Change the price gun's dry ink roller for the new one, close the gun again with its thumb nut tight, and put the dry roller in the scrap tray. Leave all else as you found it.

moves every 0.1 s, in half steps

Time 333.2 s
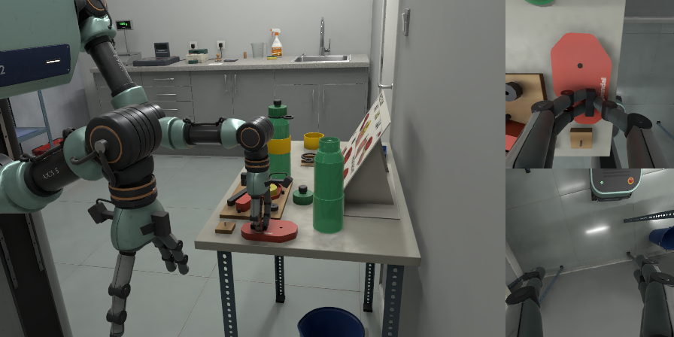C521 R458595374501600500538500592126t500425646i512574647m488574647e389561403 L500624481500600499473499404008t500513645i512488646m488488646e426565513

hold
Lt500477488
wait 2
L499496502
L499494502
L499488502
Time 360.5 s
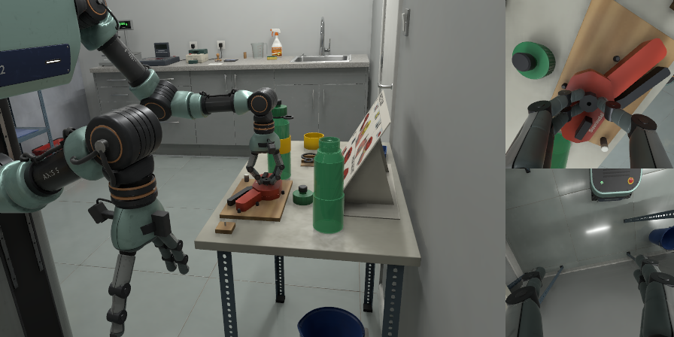C521 R458595374501600499538500592126t500425646i512574647m488574647e389561403 L506617535499600499401499489016t500518645i512485646m488485646e428560558

L497498501500592500500
L499498502500590500500
L499498502500592500500
L499498502502592501500
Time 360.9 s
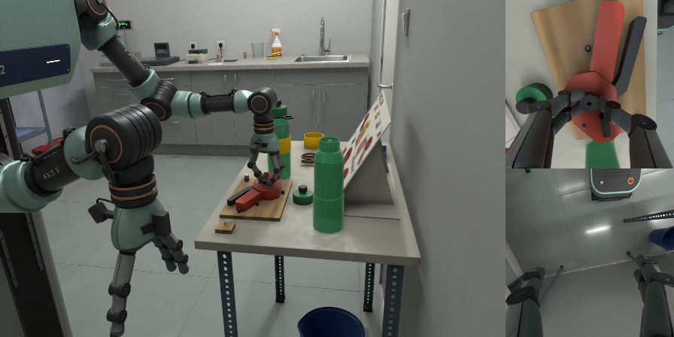C521 R458595374501600499538500592126t500425646i512574647m488574647e389561403 L505617536499600499416500555016t500518645i512485646m488485646e428559558

L497498501502592501500
L498498499500590500500
L498498499500592500500
L497498501500592500500
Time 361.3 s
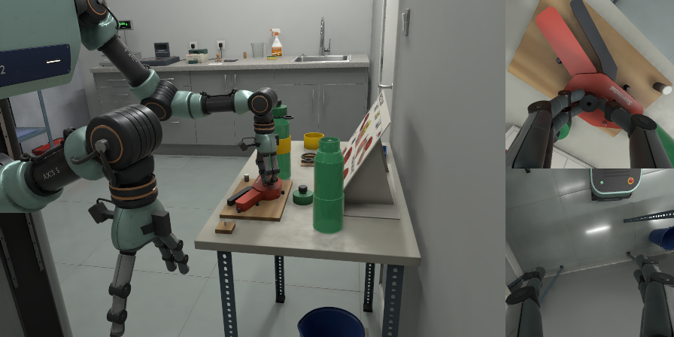C521 R458595375501600499538500592126t500425646i512574647m488574647e389561403 L505617536499600501471499596016t500518645i512485646m488485646e429560558

L498498499500592500500
L498498499500590500500
L498498499500590500500
L500498500500592500500
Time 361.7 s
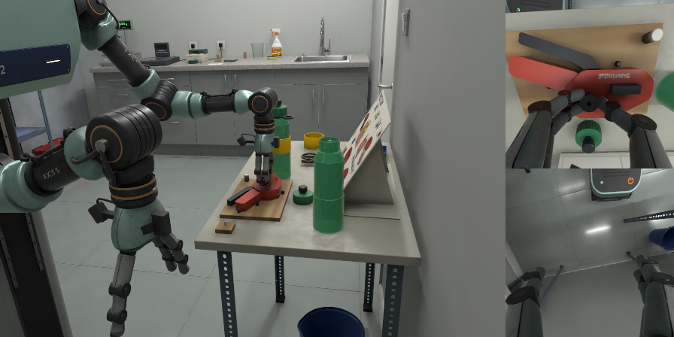C521 R458595375501600499538500592126t500425646i512574647m488574647e389561403 L505617537499600501540499592016t500518645i512485646m488485646e429559558

L498498499500590500500
L498498499501592498500
L498498499501590498500
L498498499500588500500
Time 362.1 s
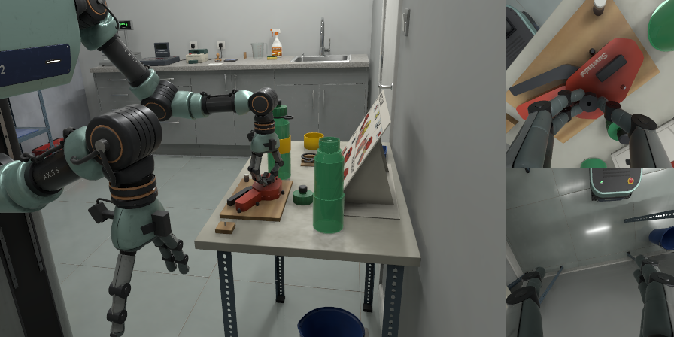C521 R458595375501600499538500592126t500425646i512574647m488574647e389561403 L505617537500600501589499546016t500518645i512485646m488485646e429560558

L498498499500572500500
L498498499501552498500
L498498499501528498500
hold
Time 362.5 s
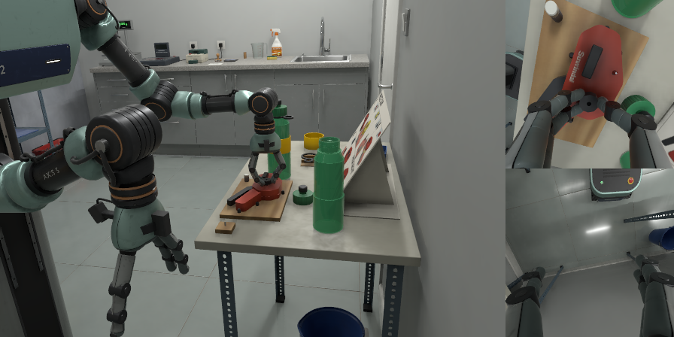C521 R458595375501600499538500592126t500425646i512574647m488574647e389561403 L506617537501600501600499507016t500518645i512485646m488485646e429560557

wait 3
L498498499500500500500t500491497i500508497m500508497
Lt500501500i500501500m500501500
Lt500501500i500499500m500499500
Lt500502500i500497500m500497500
Lt500503500i500496500m500496500
